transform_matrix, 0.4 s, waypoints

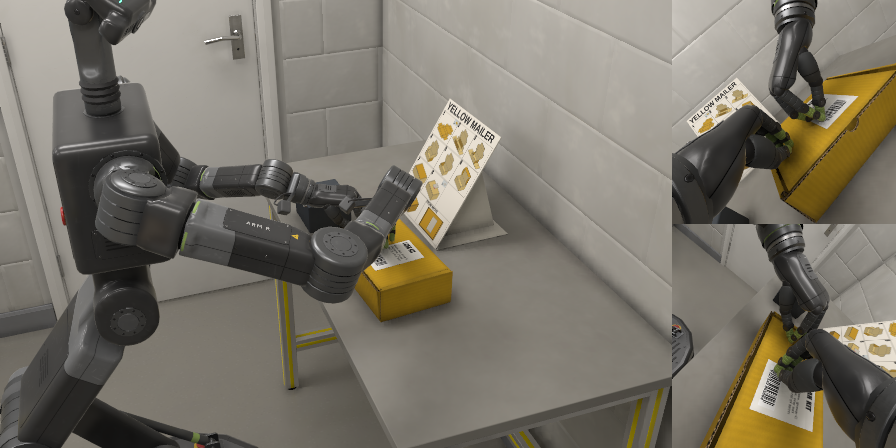R 496 3 892, 1 0 -100, -1 100 0, 0, tips 13 45 123, 21 50 125, 4 50 125, -12 51 122, -28 53 109. L 488 84 892, 45 -15 -88, -84 28 -47, 0, tips 14 -45 123, 22 -52 126, 4 -50 126, -12 -51 122, -27 -53 109. Base. Camera 24 -1335 1802, 24 82 -51, 96 -29 -3
right matrix: -1.000 -0.009 0.010 0.496 -0.009 1.000 -0.001 0.003 -0.010 -0.001 -1.000 0.892; gripper: 0.000; thumb: 0.013 0.045 0.123; index: 0.021 0.050 0.125; middle: 0.004 0.050 0.125; ring: -0.012 0.051 0.122; little: -0.028 0.053 0.109
left matrix: -0.319 -0.836 0.447 0.488 -0.948 0.281 -0.152 0.084 0.001 -0.472 -0.882 0.892; gripper: 0.000; thumb: 0.014 -0.045 0.123; index: 0.022 -0.052 0.126; middle: 0.004 -0.050 0.126; ring: -0.012 -0.051 0.122; little: -0.027 -0.053 0.109
base: 0.000 0.000 0.000

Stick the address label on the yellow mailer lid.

right matrix: -1.000 -0.011 0.003 0.483 -0.011 1.000 -0.005 0.002 -0.003 -0.005 -1.000 0.888; thumb: 0.017 0.061 0.116; index: 0.020 0.040 0.120; middle: 0.004 0.047 0.123
left matrix: -0.317 -0.839 0.442 0.489 -0.948 0.281 -0.147 0.084 -0.001 -0.466 -0.885 0.886; thumb: 0.016 -0.052 0.120; index: 0.021 -0.044 0.123; middle: 0.005 -0.047 0.124; ring: -0.012 -0.052 0.122; little: -0.028 -0.053 0.109
